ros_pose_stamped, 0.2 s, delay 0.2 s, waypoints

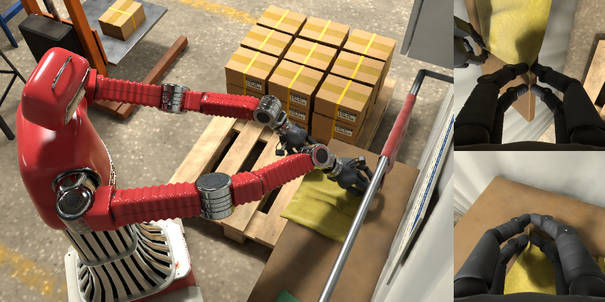R 884 -308 28, 73 -28 -63, -36 -93 0, 0, tips 18 -3 148, 18 7 149, -18 7 148, -18 -9 148. L 760 -157 13, 49 -53 -69, -48 49 -72, 1, tips 19 8 146, 18 -9 147, -18 -9 147, -18 9 147. Camera 327 -979 1352, 11 58 -81, 96 -28 -8
right_pose: {position: {x: 0.8837, y: -0.3080, z: 0.0285}, orientation: {x: 0.886, y: -0.165, z: 0.425, w: 0.078}}
right_gripper: {position: 0.0000}
right_thumb: {thumb_x: 0.0183, thumb_y: -0.0033, thumb_z: 0.1478}
right_index: {index_x: 0.0184, index_y: 0.0069, index_z: 0.1485}
right_middle: {middle_x: -0.0184, middle_y: 0.0070, middle_z: 0.1476}
right_ring: {ring_x: -0.0184, ring_y: -0.0085, ring_z: 0.1480}
left_pose: {position: {x: 0.7600, y: -0.1566, z: 0.0130}, orientation: {x: -0.343, y: 0.853, z: -0.368, w: 0.138}}
left_gripper: {position: 0.0012}
left_thumb: {thumb_x: 0.0186, thumb_y: 0.0082, thumb_z: 0.1464}
left_index: {index_x: 0.0184, index_y: -0.0090, index_z: 0.1467}
left_middle: {middle_x: -0.0184, middle_y: -0.0087, middle_z: 0.1468}
left_ring: {ring_x: -0.0184, ring_y: 0.0089, ring_z: 0.1466}

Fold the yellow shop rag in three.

right_pose: {position: {x: 0.8836, y: -0.3073, z: 0.0369}, orientation: {x: 0.885, y: -0.167, z: 0.426, w: 0.079}}
right_thumb: {thumb_x: 0.0183, thumb_y: 0.0283, thumb_z: 0.1251}
right_index: {index_x: 0.0184, index_y: -0.0381, index_z: 0.1136}
right_middle: {middle_x: -0.0184, middle_y: -0.0350, middle_z: 0.1156}
right_ring: {ring_x: -0.0184, ring_y: 0.0342, ring_z: 0.1152}
left_pose: {position: {x: 0.7581, y: -0.1546, z: 0.0159}, orientation: {x: -0.340, y: 0.856, z: -0.366, w: 0.134}}
left_gripper: {position: 0.0000}
left_thumb: {thumb_x: 0.0187, thumb_y: 0.0008, thumb_z: 0.1468}
left_index: {index_x: 0.0184, index_y: -0.0023, index_z: 0.1472}
left_middle: {middle_x: -0.0184, middle_y: -0.0004, middle_z: 0.1468}
left_ring: {ring_x: -0.0184, ring_y: 0.0006, ring_z: 0.1466}
